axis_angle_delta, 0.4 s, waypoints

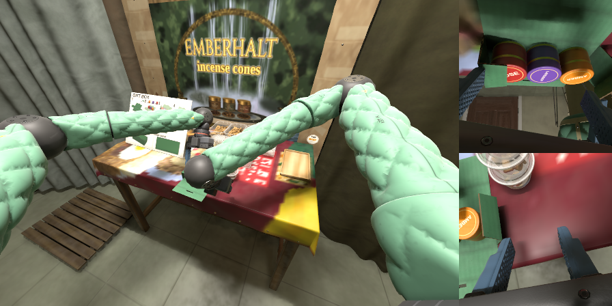R 570 -95 59, 46 -34 -82, -60 -80 0, 50. L 715 -16 66, -56 24 -80, -60 -78 19, 109. Camera 148 -22 512, 80 -19 -57, -23 -97 0

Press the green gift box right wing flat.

right position: 3.0 -0.7 -0.1; rotation: -0.64 0.47 -0.60 0.4
left position: -0.1 0.0 -0.4; rotation: -0.81 0.58 0.01 1.1; gripper: 11.0
